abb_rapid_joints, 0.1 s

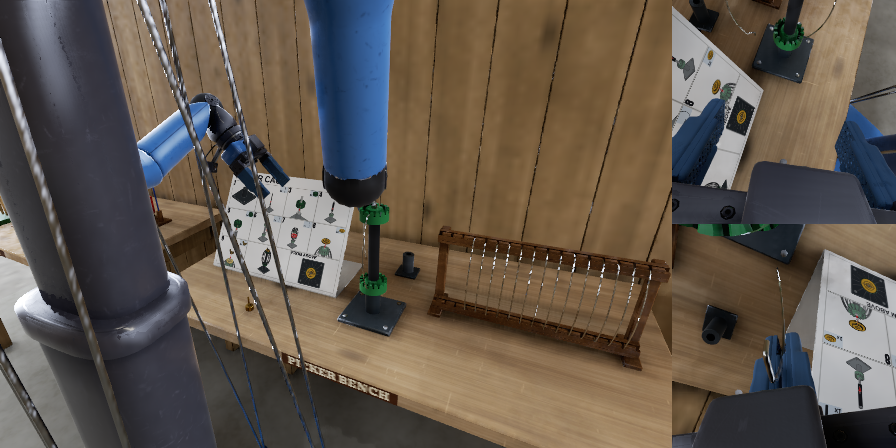R joints -17 10 97 0 -107 167, 474 -95 987, -1 0 -100, -49 87 1, 5. L joints 4 -14 124 44 -104 -75, 354 83 1056, 6 -67 -74, -100 -9 0, 94. Torso joints 841. Base. Camera -331 -381 1309, 84 38 -40, 40 -92 -3
T_ROB_R: MoveAbsJ [-16.9,9.9,96.9,0.4,-107.1,167.5], vmax, fine, tool0;
T_ROB_R: g_MoveTo 4.8;
T_ROB_L: MoveAbsJ [3.6,-13.7,124.5,43.8,-104.3,-74.6], vmax, fine, tool0;
T_ROB_L: g_MoveTo 94.0;
Set_torso [841.2];
Set_base [0.0,0.0,0.0];

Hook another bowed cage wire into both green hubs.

T_ROB_R: MoveAbsJ [-14.4,8.1,99.2,-0.1,-107.3,170.1], vmax, fine, tool0;
T_ROB_R: g_MoveTo 0.0;
T_ROB_L: MoveAbsJ [3.7,-13.8,124.6,43.8,-104.3,-74.6], vmax, fine, tool0;
